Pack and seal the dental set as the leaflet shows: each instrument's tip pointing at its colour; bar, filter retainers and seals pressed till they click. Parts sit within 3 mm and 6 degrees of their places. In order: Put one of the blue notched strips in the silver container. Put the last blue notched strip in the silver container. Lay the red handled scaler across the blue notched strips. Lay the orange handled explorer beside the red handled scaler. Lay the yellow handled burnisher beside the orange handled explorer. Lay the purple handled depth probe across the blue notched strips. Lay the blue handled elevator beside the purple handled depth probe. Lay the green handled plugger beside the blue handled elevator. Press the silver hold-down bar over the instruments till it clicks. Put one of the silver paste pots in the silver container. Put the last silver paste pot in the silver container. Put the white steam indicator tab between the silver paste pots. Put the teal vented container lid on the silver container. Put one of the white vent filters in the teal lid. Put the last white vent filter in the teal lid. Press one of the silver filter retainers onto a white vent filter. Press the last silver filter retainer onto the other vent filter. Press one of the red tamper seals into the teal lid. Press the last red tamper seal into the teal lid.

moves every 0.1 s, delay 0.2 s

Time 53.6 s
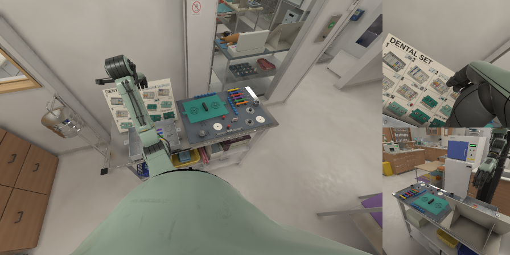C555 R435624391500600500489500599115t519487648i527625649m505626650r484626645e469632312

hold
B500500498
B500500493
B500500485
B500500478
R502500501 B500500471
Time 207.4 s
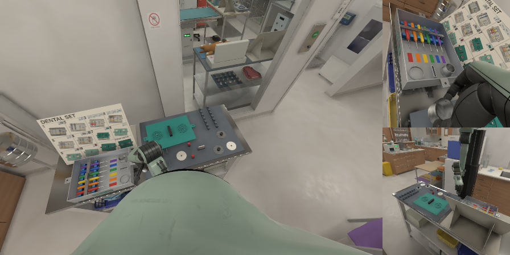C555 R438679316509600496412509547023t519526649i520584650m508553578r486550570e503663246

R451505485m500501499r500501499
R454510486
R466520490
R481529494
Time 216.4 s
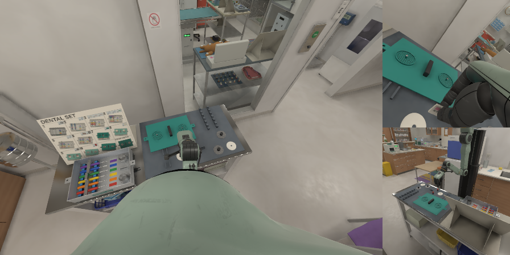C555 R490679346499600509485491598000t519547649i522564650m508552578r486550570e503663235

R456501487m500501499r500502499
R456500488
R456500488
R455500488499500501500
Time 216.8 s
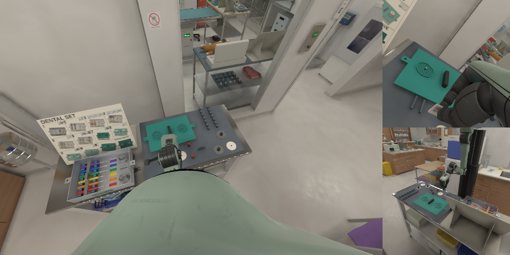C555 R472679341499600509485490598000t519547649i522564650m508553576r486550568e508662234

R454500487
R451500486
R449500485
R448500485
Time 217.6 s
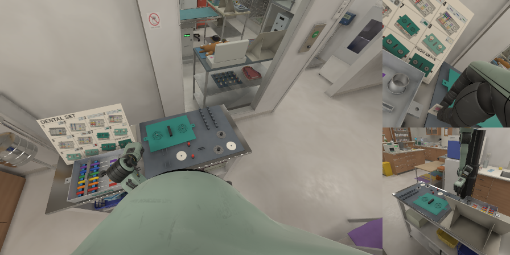C555 R427679328498600509485491598000t519547649i522564650m508554576r486552567e499663249

R465521490
R479527494500500501500
R492526498
R500519500
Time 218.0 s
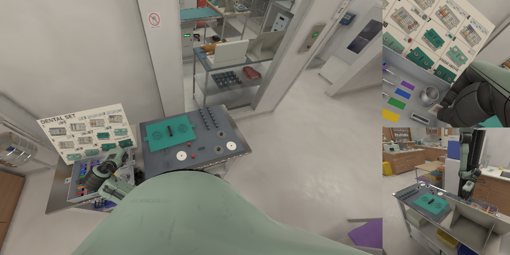C555 R407684322499600509485491599000t519547649i522564650m508554576r486552567e489662254

R502509500
hold
hold
R499502500500501501500
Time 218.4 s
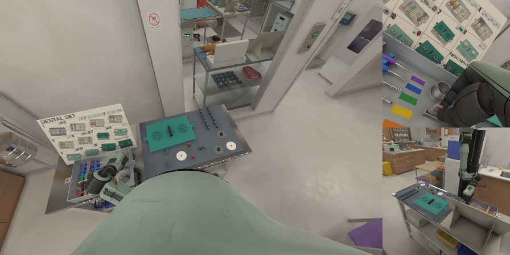C555 R404693321498600509486491599000t519547649i522564650m508554576r486552567e489662253

R499504500500502501500
R500504500
R500504500500501500500
R500505500t503513495
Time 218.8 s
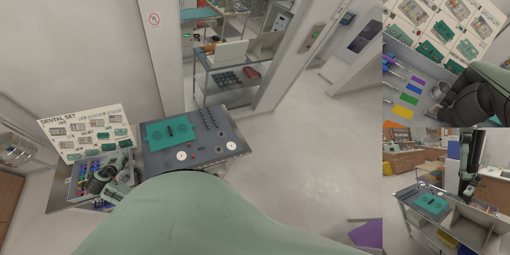C555 R404694321497600509487491599000t519547649i522564650m508554576r486552567e490662253

R500507500
R501509500
R501509500
R501509499t503510497
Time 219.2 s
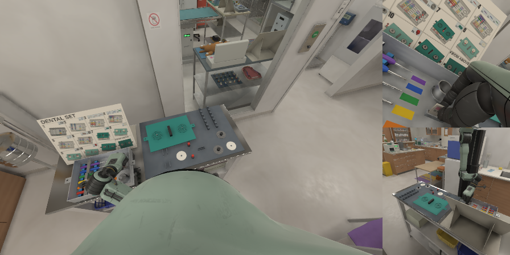C555 R404694322497599510488490599000t519548648i522565651m508554576r486552567e489662253

R501508499
hold
hold
R501503499
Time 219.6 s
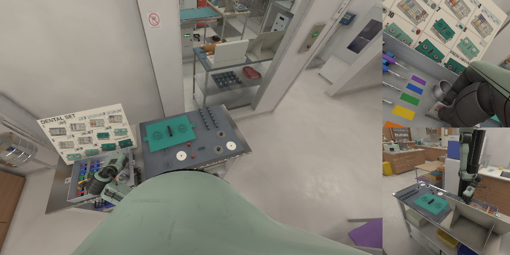C555 R403695322496599510488490599000t519549647i522566651m508554576r486552567e489662253

R501499499
R501496499
R501493500
R500494500
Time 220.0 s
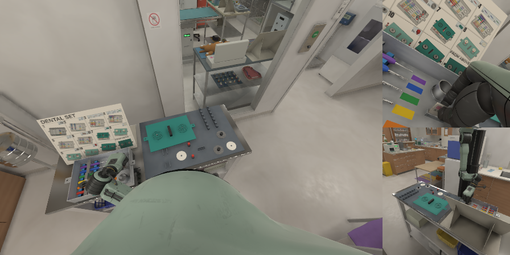C555 R404694321497600509488491599000t520548648i522566651m508554576r486552567e490662253

hold
R500500500
hold
hold
R501502501500502502500
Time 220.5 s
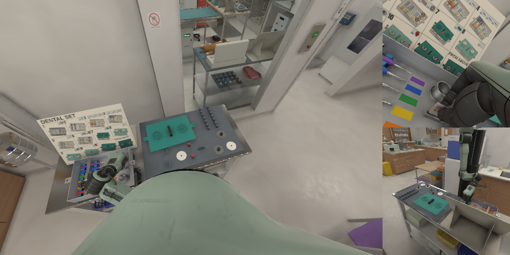C555 R404693321497600509488491599000t520548648i522565651m508554576r486552567e489662253

R501504501500503503500
R501505501501502502500
R500504501i502485494
R500504500
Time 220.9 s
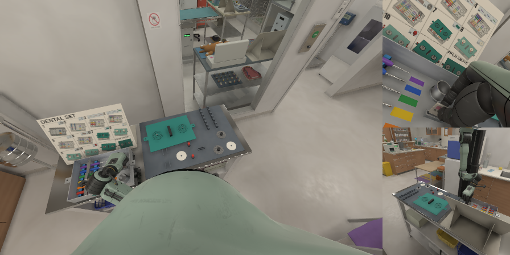C555 R404694322495599509491490599000t520548648i522565651m508554576r486552567e490662253

R500505500
R500507499
R500508499
R499507500
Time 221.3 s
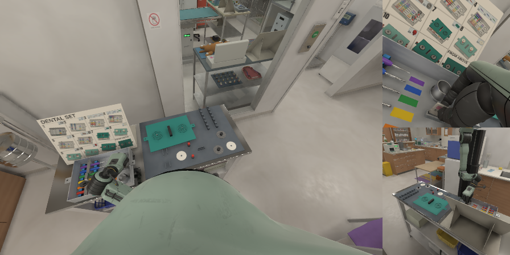C555 R404695322494599510491489599000t519548648i522565650m508554576r486552567e490663252

R500504500
R501502500
hold
hold
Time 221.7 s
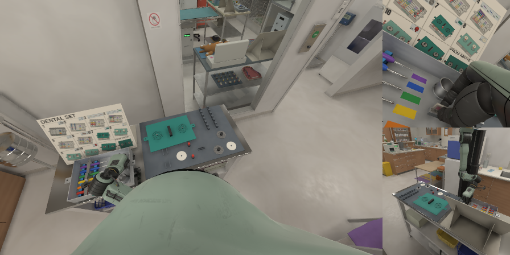C555 R404698322495599510491489599000t520548648i522565650m508554576r486552567e491663252

hold
Rt502505499i501493498
Rt501500500i500501500
Rt500499500
hold
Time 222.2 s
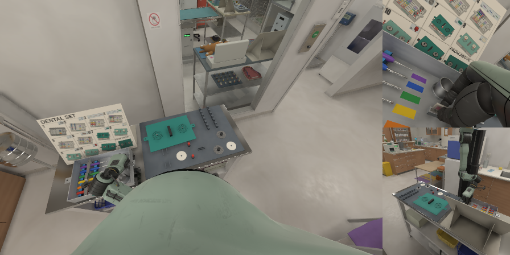C555 R404698322495599510491489599000t520547648i522565650m508554576r486552567e491663252

Rt500499500i500501500
hold
Rt500495500i499505500m500500501r500500501
Rt500490499i498509499m500500502r500498505
Rt500491500i499508500m500498508r500499506
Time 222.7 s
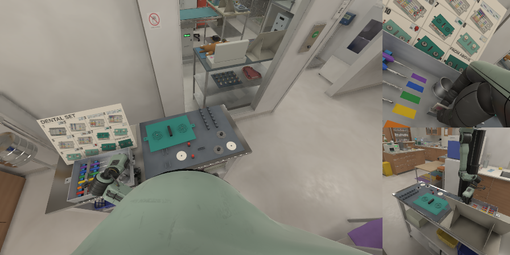C555 R404698322495599510491490599000t519545648i522567651m508554576r486552567e491663252

Rt500495500m500499505r500499506
Ri500502500m500499508r500499506
Rm500500506r500498505
R500499500m500500506r500498505
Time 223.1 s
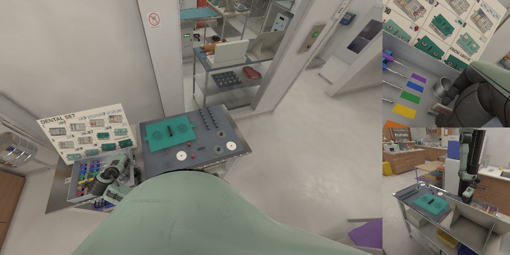C555 R404698322495599510491490599008t519537648i521575650m508553581r486551572e491663252

R500497500
R500492500m500500502
R500483500
R505476505m500500501
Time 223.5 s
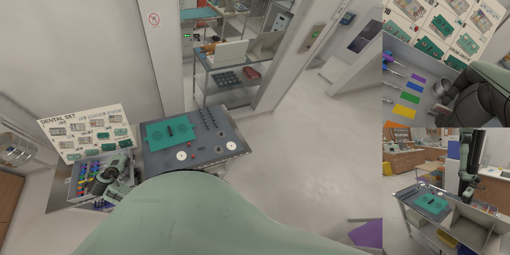C555 R404697322495599510491489599009t519536648i521576650m508552588r486548579e491663252

R514474514499499499500
R523479525498498499500
R531488533498497499500
R535496537499496499500
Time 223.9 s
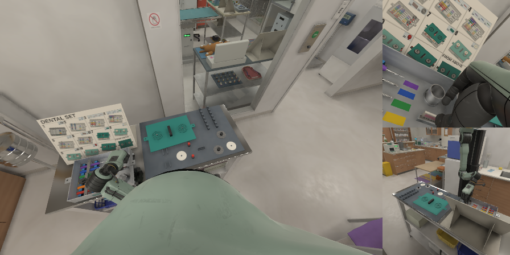C555 R406689324495599510491490599009t519536648i521576650m508552589r486548580e490662253

R536499537499496499500
R537500537499496499500
R537500537499496499500
R536500537499496499500
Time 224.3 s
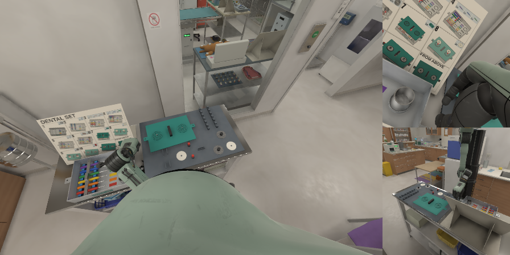C555 R422685340496600506485493599009t519536648i521576650m508552589r486548580e493663255

R536500538499496499500
R536499538499496498500
R536500537499496498500
R536500537500496498500
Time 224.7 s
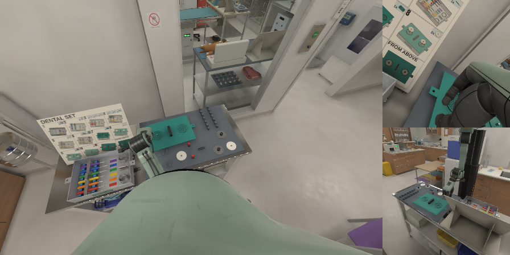C555 R438685357496600503478496597009t519536648i521576650m508552589r486548580e494662260

R537500537500496498500
R535501536499497499500
R533503535499497499500
R527507528
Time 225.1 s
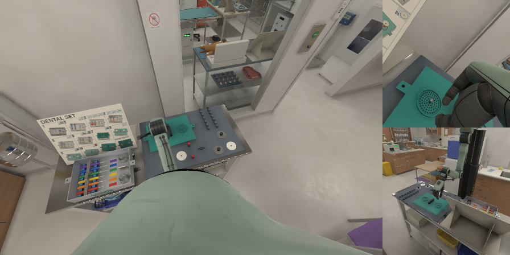C555 R452685371499600501472498596009t519536648i521576650m508552589r486548580e495660270

R517513517500499499500
R509513508
hold
hold
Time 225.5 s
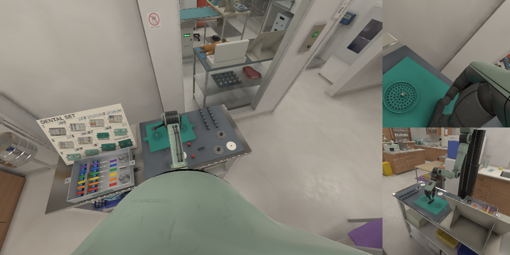C555 R466689385500600499467501595009t519536648i521576650m508552589r486548580e496658279

hold
hold
R499501500t500496500i499504500
R499502500501500500500t500492500i499508500
